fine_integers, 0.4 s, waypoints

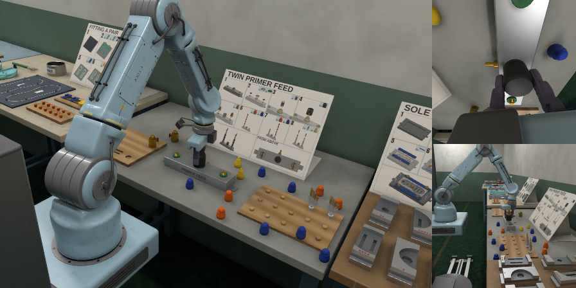R 522 3 65, 0 0 -100, -98 -22 0, 40. Base. Camera -342 -562 662, 76 45 -47, 54 -84 7
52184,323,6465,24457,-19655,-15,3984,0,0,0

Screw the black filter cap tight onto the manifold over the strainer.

52342,-289,6265,20991,-23326,-31,3184,-1,-5,-1
